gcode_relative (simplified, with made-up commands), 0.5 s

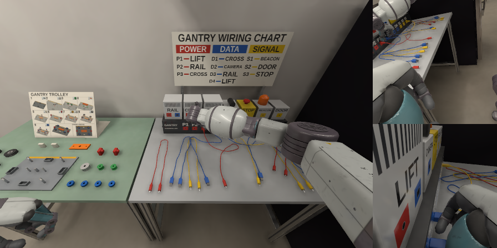R 879 -186 48, 46 -10 -88, -15 -99 4, 16, tips 24 32 133, 26 81 135, 9 54 90. L 295 412 143, -22 -13 -97, -51 86 0, 11, tips 24 -36 133, 26 -81 135, 8 -54 93. Base. Head 0 37. Camera 202 -1 607, 80 0 -60, 0 -100 0

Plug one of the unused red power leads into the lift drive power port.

T1 G91 G1 X-60.5 Y-9.6 Z21.9 A0.1 B-0.3 C3.2 S14.4
T1 M100 (thumb) -2.2 5.6 -1.1
T1 M100 (middle) 0.0 -0.2 0.9
T2 G91 G1 X0.0 Y0.0 Z0.0 A0.0 B0.0 C0.0 S11.4
M100 (base) 0.0 0.2 0.1
